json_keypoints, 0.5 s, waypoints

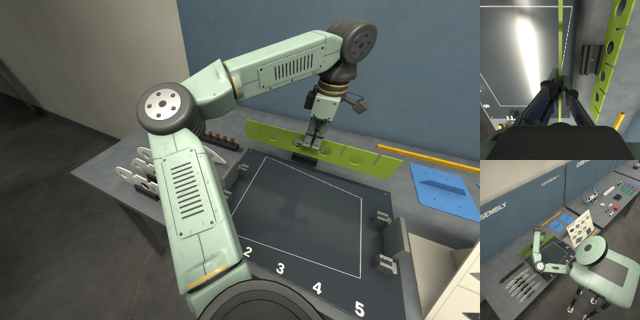R 691 -70 138, 1 1 -100, 98 -20 1, 4. Base. Head 15 43. Camera 236 22 457, 70 19 -69, 26 -97 0
{"arm": {"points": [690.2, -70.8, 257.9, 679.9, -67.8, 137.8, 703.1, -72.6, 138.0]}, "base": [0.0, 0.0, 0.000], "head": [0.265, 0.756]}

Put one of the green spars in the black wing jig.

{"arm": {"points": [491.4, -51.5, 244.4, 481.3, -49.0, 124.4, 501.3, -53.2, 124.4]}, "base": [-0.2, 0.0, 0.000]}
